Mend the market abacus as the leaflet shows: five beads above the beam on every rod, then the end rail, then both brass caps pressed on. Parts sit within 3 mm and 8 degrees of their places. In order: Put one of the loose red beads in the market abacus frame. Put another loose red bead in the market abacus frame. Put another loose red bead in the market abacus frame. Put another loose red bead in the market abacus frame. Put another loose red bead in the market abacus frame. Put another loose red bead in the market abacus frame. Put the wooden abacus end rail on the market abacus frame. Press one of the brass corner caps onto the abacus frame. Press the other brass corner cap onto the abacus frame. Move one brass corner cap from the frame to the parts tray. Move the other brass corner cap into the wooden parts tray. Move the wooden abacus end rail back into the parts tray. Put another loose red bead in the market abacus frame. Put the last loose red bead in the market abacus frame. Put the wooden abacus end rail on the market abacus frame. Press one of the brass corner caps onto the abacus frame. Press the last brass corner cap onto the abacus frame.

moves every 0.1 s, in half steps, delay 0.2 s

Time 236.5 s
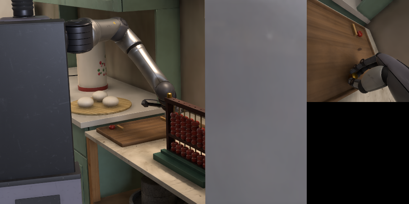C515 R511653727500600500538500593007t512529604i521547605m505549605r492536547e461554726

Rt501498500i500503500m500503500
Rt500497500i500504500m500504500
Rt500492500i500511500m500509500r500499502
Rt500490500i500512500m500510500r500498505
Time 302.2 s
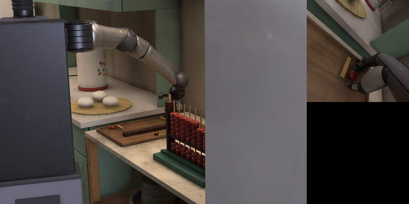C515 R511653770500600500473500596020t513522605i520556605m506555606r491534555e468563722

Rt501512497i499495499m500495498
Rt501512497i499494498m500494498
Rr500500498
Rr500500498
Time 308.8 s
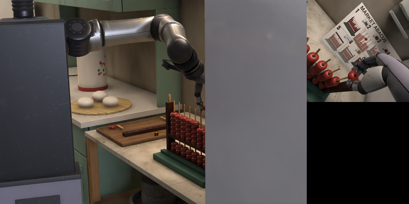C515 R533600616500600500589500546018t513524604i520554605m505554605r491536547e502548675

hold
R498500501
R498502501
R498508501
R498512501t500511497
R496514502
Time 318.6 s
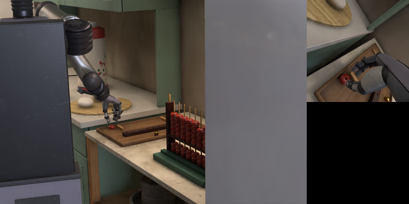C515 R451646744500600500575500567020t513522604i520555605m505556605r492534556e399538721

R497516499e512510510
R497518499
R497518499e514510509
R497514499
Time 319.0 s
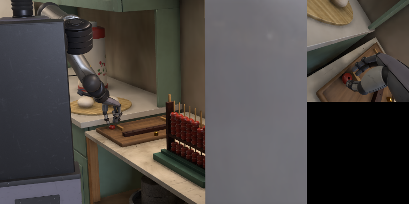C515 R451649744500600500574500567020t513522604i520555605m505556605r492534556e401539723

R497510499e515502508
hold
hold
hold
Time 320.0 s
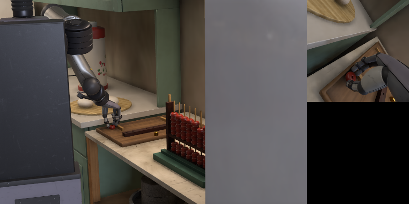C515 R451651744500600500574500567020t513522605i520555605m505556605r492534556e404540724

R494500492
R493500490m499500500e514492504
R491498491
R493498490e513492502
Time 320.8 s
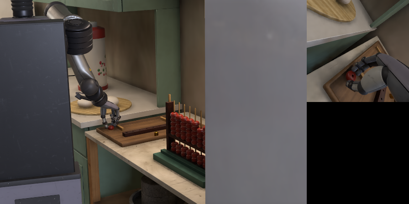C515 R449651742500600500574500567021t513522605i520555605m505556605r492534556e407538725

R494498492
Re514494506
R497500495
hold
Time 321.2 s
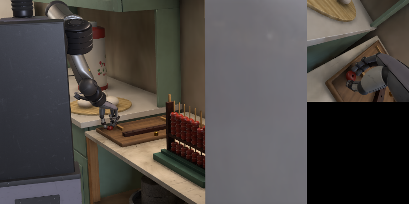C515 R448651741500600500575500567021t513522605i520555605m505556605r492534556e408538725

hold
hold
Rt500496500i500505500m500504500
Rt500494500i500507500m500506500
hold
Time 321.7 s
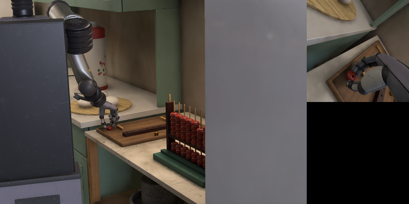C515 R448651741500600500574500567021t513522605i520555605m505556605r492534556e409537726

hold
hold
hold
hold
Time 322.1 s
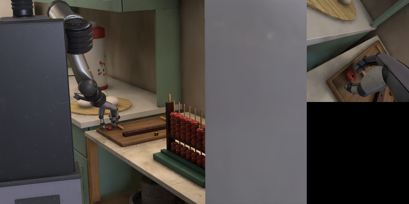C515 R448651741500600500574500567033t513517605i520562605m505562605r492534556e409537726

R500500500
R500502500
R501506502
R501510502
R502510499
R501508497
hold
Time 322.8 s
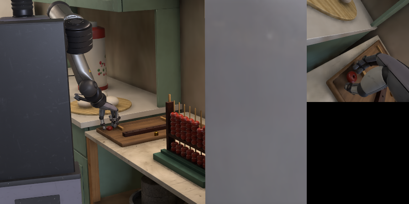C515 R448652741500600500574500567033t513517605i520562605m505562605r492534556e409538726

hold
hold
Rt500506500i500496500m500496500
hold
Rm500496500
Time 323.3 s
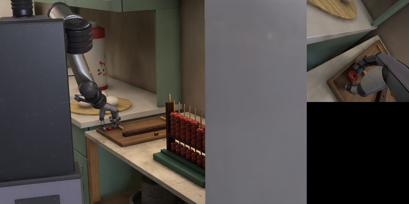C515 R448653741500600501574500567033t513517605i520562605m505562605r492534556e409539726

Rt500505500i500496500m500495500
Rt500504500m500496500
Rt500504500i500496500m500496500
Rt500501499i499500500m500499500
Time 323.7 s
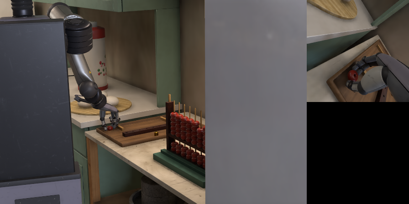C515 R448653741500600500574500567023t513523605i520558605m505558605r492534556e409539726

Rt500506498i499499500m500498499r500500499
Rt501510497i499497499m500496498r500500497
Rt501511497i499496499m500495498
Ri500495499
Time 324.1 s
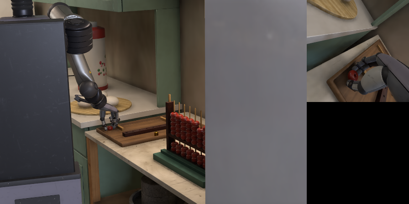C515 R448653741500600500574500567020t513524604i520557605m505557605r492534555e409539727

Rr500500498
Rr500500498
R499496498r500500498
R499488498
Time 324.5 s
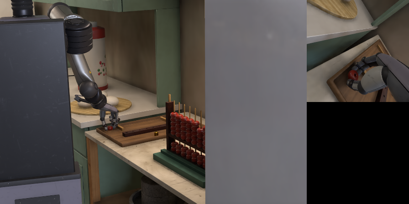C515 R448653741500600500574500567019t513525604i520556605m505556605r492534552e410539727

R500478500r500500498
R501464502
R504450500
R509434500m500494498r500501498
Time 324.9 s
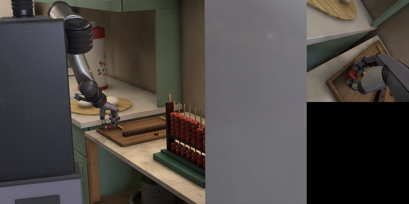C515 R449652741500600500574500567019t513525604i520556605m505556605r492534550e410538726

R520422496
R535412488
R552410479
R567416469t500510498r500501499
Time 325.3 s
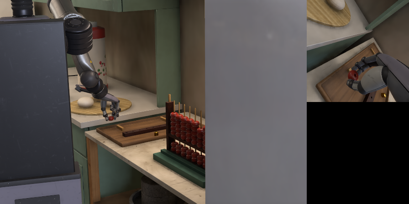C515 R451642741500600501574500567019t513525604i520556605m505556605r492535548e410529724

R578424463
R586432461
R589436459
R592438456
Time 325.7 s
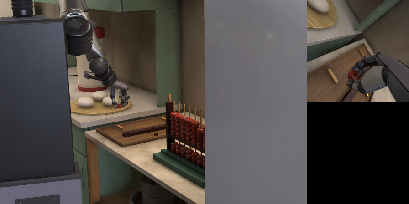C515 R461629737500600500574500567019t513525604i520556605m505556605r492536547e420516721

R592436456
R593436453
R591436454
R592438451
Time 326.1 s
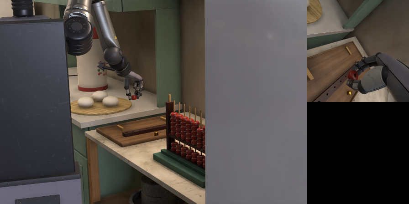C515 R476619731500600501574500567018t513525604i520556605m505556605r492536547e435506715

R589440450
R590442448
R588446444
R584448437e543470411
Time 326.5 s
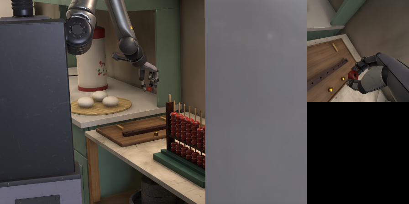C515 R491609724499600501574500567018t513525604i520556605m505556605r492536547e448497703

R581450430e531476418
R579452422e523482424
R573458416e520486435
R568462410e514492454
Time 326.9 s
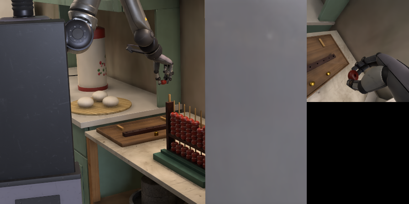C515 R504601714499600501574500567018t513525604i520556605m505556605r492536547e457491689

R559468403497502499500e509498482
R554472397497506499500e504504512
R547476392497510499500e506516537
R544478391498510501500e516528555
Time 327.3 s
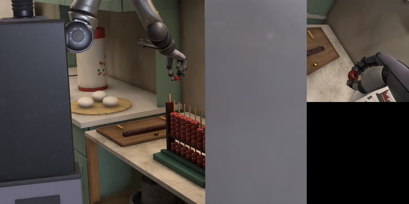C515 R515595700500600501575500566018t513525604i520556605m505556605r492536547e459489680

R542480392500512500500e528540565
R542480392500512500500e540552567
R539482391500512500500e554562564
R536482388499512498500e563568550
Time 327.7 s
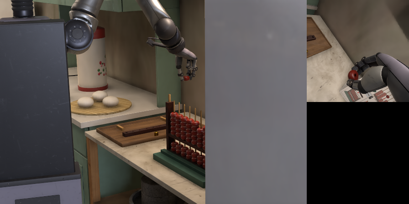C515 R523592683500600501578500562018t513525604i520556605m505556605r492536547e461492686

R529484385499512498500
R523488381499512498500e572556500
R515492379500512500500e576556485
R510496377498512501500e579566483
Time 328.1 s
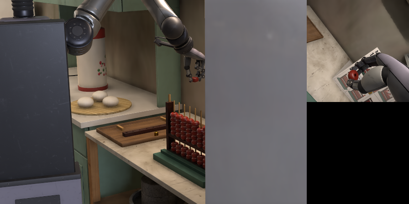C515 R529590666500600501582500557018t513525604i520556605m505556605r492536547e470502695

R503498378498512501500e582580479
R497498379497512499500e583590474
R494500381499510498500e581600466
R491502385499510498500e579608456
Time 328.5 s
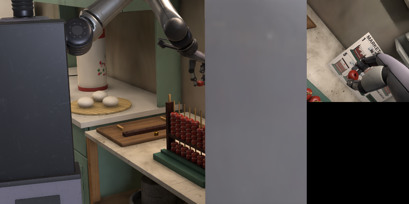C515 R531589646499600501586500551018t513525604i520556605m505556605r492536547e482511692

R490512396e571614451
R491528414t502509497i499496499e558610451
R492542438e543594457
R492550464
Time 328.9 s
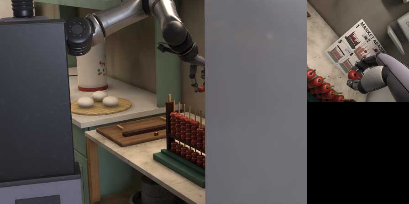C515 R530590629500600500588500547018t513525604i520556605m505556605r492536547e494527686

R492546481
R494538494
R496524500
R496514502
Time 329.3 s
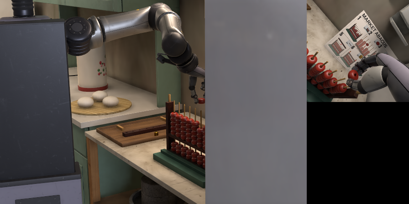C515 R530598622500600500588500547018t514525604i520556605m505556605r492536547e500539681

hold
Rt499509498
hold
hold
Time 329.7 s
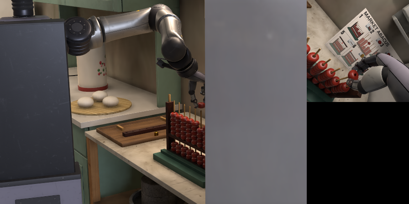C515 R529600622500600500588500547018t514525604i520556605m505556605r492536547e500540680

hold
hold
R497496504
hold
hold
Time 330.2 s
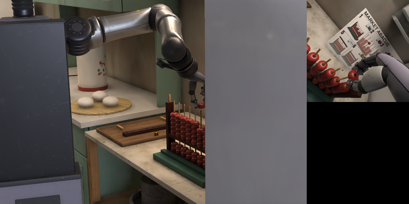C515 R529600622500600500588500547018t513525604i520556605m505556605r492536547e500540680

R496498502
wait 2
R496500502
R496504502
R496508502
R498512501
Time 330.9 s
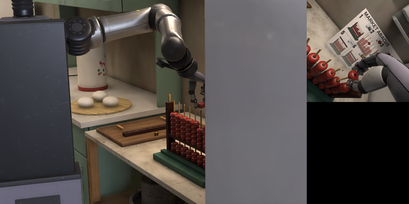C515 R529600623500600500588500547018t513525604i520556605m505556605r492536547e500540680

R498516501
R498518501
R498518501
R498518501
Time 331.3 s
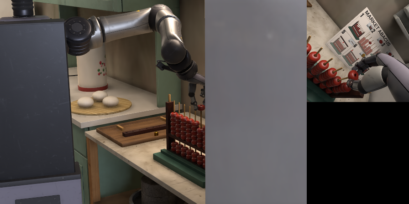C515 R529602623500600500588500547018t513525604i520556605m505556605r492536547e500541680

R498518501
R496516502
R496512502
R496510502
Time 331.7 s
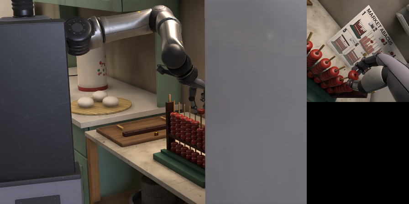C515 R529606623500600500588500547018t513525604i520556605m505556605r492536547e501541679

hold
hold
hold
hold
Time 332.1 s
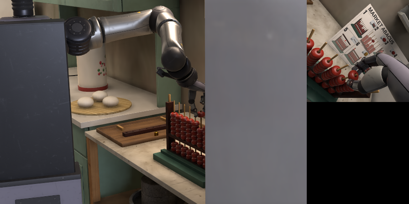C515 R529607623500600500588500547018t513525604i520556605m505556605r492536547e501542679

Rt501505499i500498499m500498499
Rt500501500i500499500m500499500
Rt500499500i500502500m500502500
Rt500497500i500503500m500503500
Rt500496500i500504500m500504500
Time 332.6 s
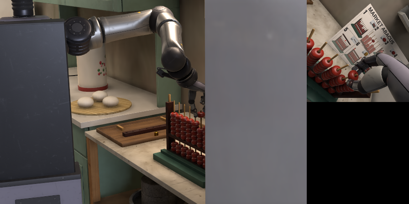C515 R529607623500600500588500547019t513524605i520556605m505556605r492536547e501542679

Rt500491500i500508500m500508500r500499502
Rt500491500r500499504
Rr500499504
Rr500499505
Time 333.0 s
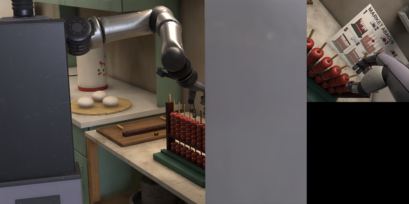C515 R529607623500600500588500547031t513518605i520562605m506563605r492535548e501542679

Rr500499504
Rr500499504
hold
hold
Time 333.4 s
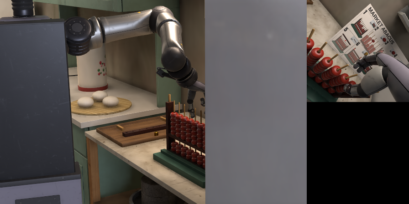C515 R529607623500600500588500547039t513513605i520565605m506566605r492534554e501542679

R499492503
R499486503
R498474501
R497464499
R497452499
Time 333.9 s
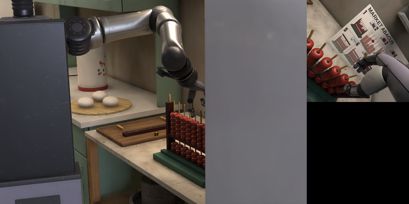C515 R529607623500600500588500547040t513513605i520565605m506566605r492534555e501542679

R497444504
R495434512
R493430524500498500500
R486438546500488500500
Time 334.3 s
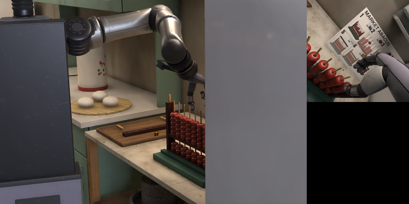C515 R529600622500600500588500547040t513513605i520565605m506566605r492534555e500541680

R481456567500476500500
R477474585500466500500
R476486592500462500500e462452552
R474492595501460502500
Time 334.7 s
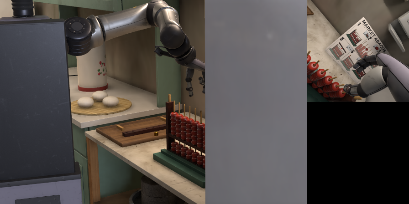C515 R528591628500600500586500551040t513513605i520565605m506566605r492534555e498536686

R471494595501460502500
R470494593501460502500
R473496594500460500500
R473496594500460500500
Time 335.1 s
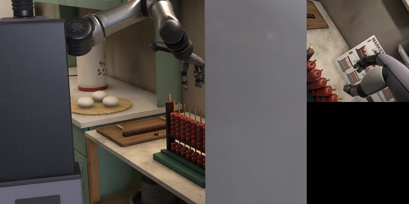C515 R524589642500600500574500567040t513513605i520565605m506566605r492534555e491529694

R471498595500460500500
R469500596500460500500
R469504596501460502500
R469506596501460502500
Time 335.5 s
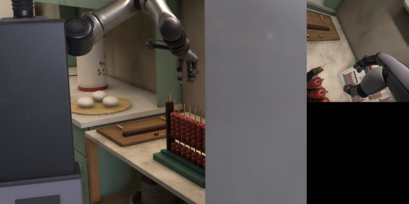C515 R520589657500600500558500582040t513513605i520565605m506566605r492534555e484524702

R469508596501460502500
R470508593502460499500
R470510593502462499500
R470512593502462499500
